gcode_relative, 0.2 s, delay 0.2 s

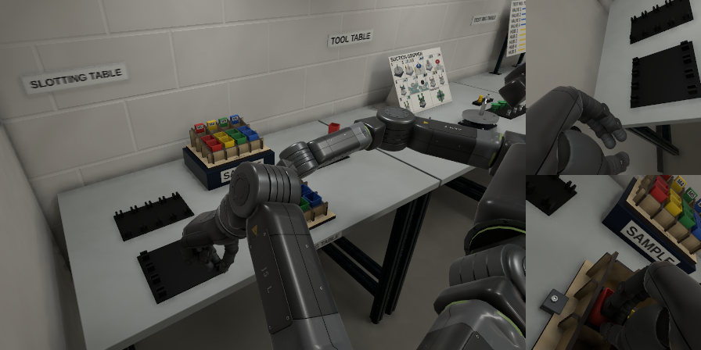R 564 123 78, 5 -2 -100, 96 -28 5, 0, tips 15 40 124, 23 54 125, 6 54 125, -10 42 56, -22 42 51. L 411 427 202, 0 0 -100, -98 -21 0, 10, tips 15 -34 125, 24 -59 125, 6 -59 126, -10 -40 66, -21 -39 60. Base. Camera 79 675 634, 57 -63 -53, -75 -66 -1

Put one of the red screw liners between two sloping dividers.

T1 G91 G1 X0.4 Y-0.6 Z-1.0
T2 G91 G1 X-0.4 Y0.0 Z0.2 A0.0 B0.0 C0.0 S9.3
